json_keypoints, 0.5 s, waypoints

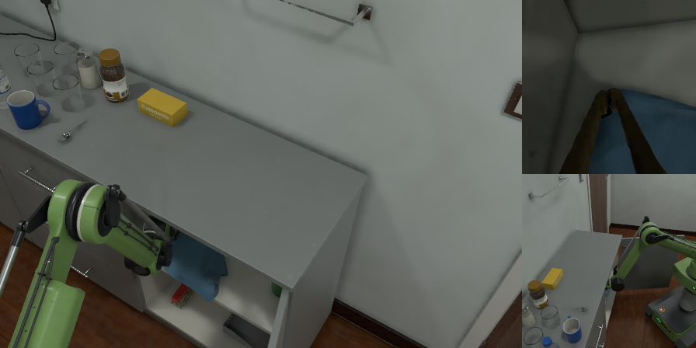R 861 -432 460, 58 -41 -71, -58 -82 1, 2. Camera -288 -367 1893, 67 -18 -72, -22 -97 3
{"arm": {"points": [792.2, -382.6, 544.8, 867.5, -423.1, 460.0, 854.9, -440.9, 460.1]}}

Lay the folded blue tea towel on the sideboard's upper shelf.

{"arm": {"points": [790.8, -382.4, 547.1, 874.9, -411.8, 463.1, 846.7, -451.7, 463.0]}}
